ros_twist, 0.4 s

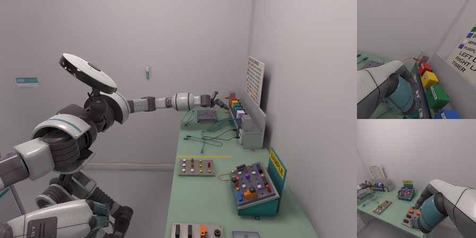R 397 -534 407, -6 70 -71, 97 21 13, 13, tips 22 34 153, 23 81 155, 8 54 93. L 786 840 165, 82 16 -54, 20 -98 1, 13, tips 21 -35 153, 23 -82 155, 9 -55 93. Base. Camera 653 -847 786, -15 91 -40, 99 14 -4

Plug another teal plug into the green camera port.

right_twist: {linear: {x: 0.000, y: 0.000, z: 0.000}, angular: {x: 0.00, y: 0.00, z: 0.00}}
right_gripper: {position: 0.013}
right_thumb: {thumb_x: 0.000, thumb_y: 0.000, thumb_z: 0.000}
right_index: {index_x: 0.000, index_y: 0.000, index_z: 0.000}
right_middle: {middle_x: 0.000, middle_y: 0.000, middle_z: 0.000}
left_twist: {linear: {x: -0.077, y: -0.082, z: -0.087}, angular: {x: 0.07, y: -0.31, z: 0.60}}
left_gripper: {position: 0.014}
left_thumb: {thumb_x: 0.000, thumb_y: 0.000, thumb_z: 0.000}
left_index: {index_x: 0.000, index_y: 0.000, index_z: 0.000}
left_middle: {middle_x: 0.000, middle_y: 0.000, middle_z: 0.000}
cmd_vel: {linear: {x: 0.000, y: 0.000}, angular: {z: 0.000}}
